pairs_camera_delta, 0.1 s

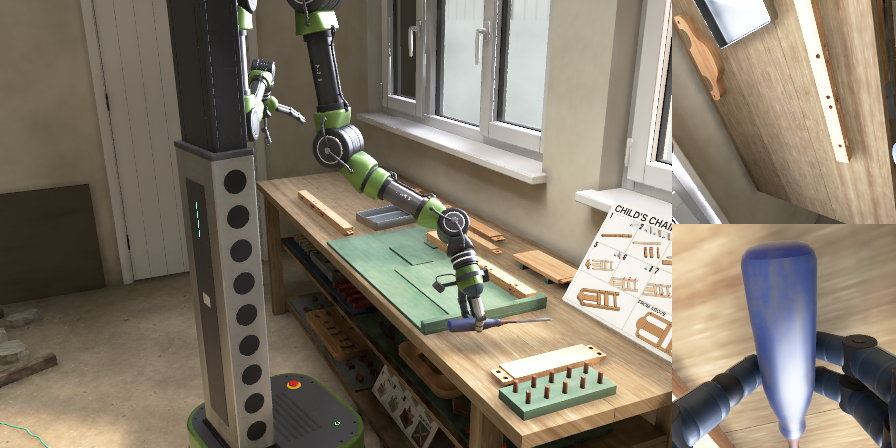R 332 235 1513, 20 92 33, -14 -31 94, 22, tips 0 -18 144, 12 22 146, -12 21 146. L -186 -341 2308, 55 66 51, -83 48 27, 126, tips 0 75 145, 12 -74 147, -12 -74 147. Base. Camera 774, -3 -95 -32

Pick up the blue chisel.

R: position x=+8 y=-32 z=+4 rotation rx=+0.2 ry=+7.6 rz=+2.6 grip=-15 thumb thumb_x=+0 thumb_y=+31 thumb_z=-17 index index_x=+0 index_y=-27 index_z=-11 middle middle_x=+0 middle_y=-25 middle_z=-11 | L: position x=+0 y=+0 z=+0
